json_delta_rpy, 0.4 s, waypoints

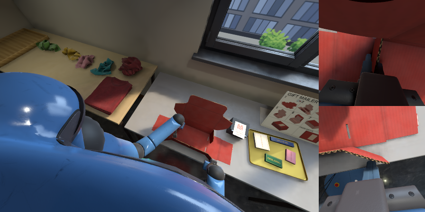R 317 -225 788, 36 -11 -93, 1 -99 12, 0. L 483 64 778, 24 0 -97, 0 -100 0, 7. Base. Camera 89 30 1662, 48 23 -85, 43 -90 0

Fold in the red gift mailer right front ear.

{"right": {"position": {"x": 22.5, "y": -13.8, "z": 0.2}, "rotation": {"roll": 5.2, "pitch": -0.2, "yaw": 0.0}}, "left": {"position": {"x": 0.1, "y": -0.3, "z": -10.1}, "rotation": {"roll": 0.1, "pitch": -0.5, "yaw": 0.3}, "grip": 0.00}, "base": {"forward": 0.1, "left": 0.0, "turn_left": 0.0}}
